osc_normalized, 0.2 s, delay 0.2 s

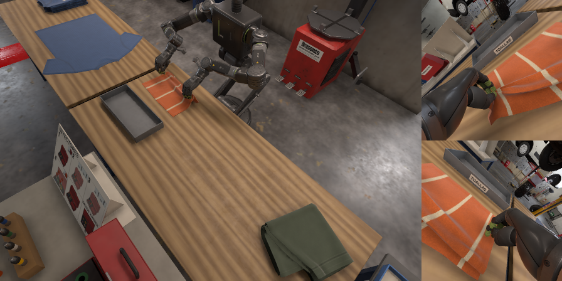R 508 -129 60, 16 1 -99, 98 9 16, 0, tips 17 66 111, 24 44 120, 4 51 122, -12 54 122, -28 56 109. L 503 131 61, 17 -1 -99, -98 5 -17, 0, tips 16 -46 121, 19 -61 126, 3 -59 125, -13 -54 122, -27 -56 109. Base. Camera 1146 1012 1095, -42 -42 -81, -76 65 6

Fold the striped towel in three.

[0.083, -0.004, 0.054, -0.002, -0.068, 0.000, 1.00, 0.003, 0.025, -0.009, -0.003, -0.014, -0.004, -0.002, -0.007, 0.003, 0.000, 0.000, 0.000, 0.000, 0.000, 0.000, 0.082, 0.004, 0.051, 0.003, -0.059, 0.000, 1.00, -0.008, 0.014, 0.021, 0.001, -0.014, 0.011, 0.002, 0.006, 0.004, 0.000, 0.016, 0.000, -0.001, 0.009, 0.000, 0.000, 0.000, 0.000]
